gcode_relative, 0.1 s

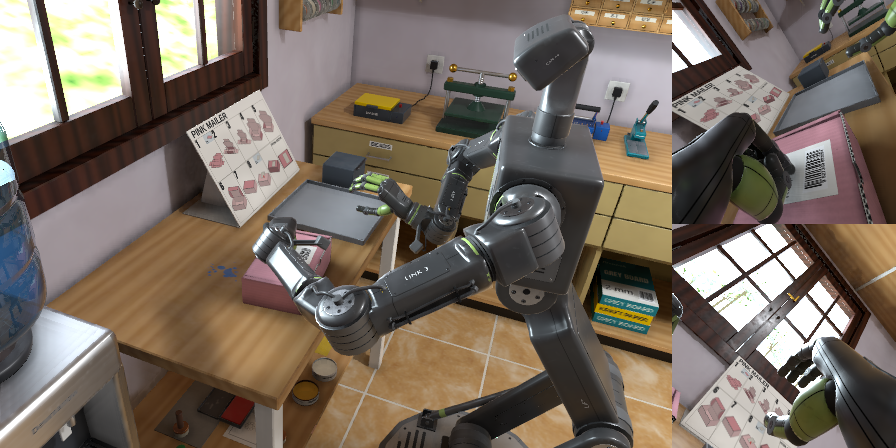R 414 -176 983, 94 -16 -30, 32 11 94, 45, tips 14 17 124, 21 77 125, 4 77 125, -13 78 122, -27 79 109. L 531 -11 904, 5 -45 -89, -30 84 -45, 0, tips 21 -44 80, 17 -47 124, 6 -44 74, -10 -40 66, -22 -39 60. Base. Camera 141 1022 1644, 22 -83 -52, -96 -29 5

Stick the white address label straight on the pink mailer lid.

T1 G91 G1 X-0.5 Y0.1 Z0.3 A0.0 B0.0 C0.0 S45.2
T2 G91 G1 X-0.1 Y0.7 Z-1.5
